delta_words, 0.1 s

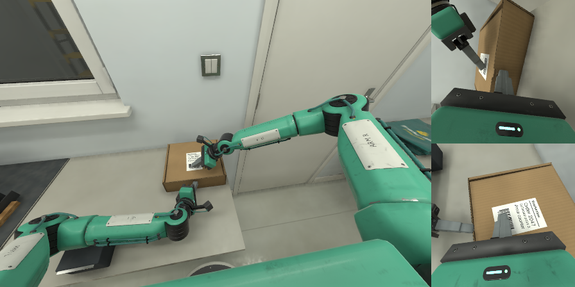R -100 549 435, -71 71 4, -5 -11 99, 0. L -92 581 346, 13 39 91, 6 91 -41, 0. Base. Camera 648, 0 68 73, 100 0 0

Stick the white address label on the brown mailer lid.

R down 5 near 6 tipnear 1 open 3 L away 2 tipaway 0 open 3
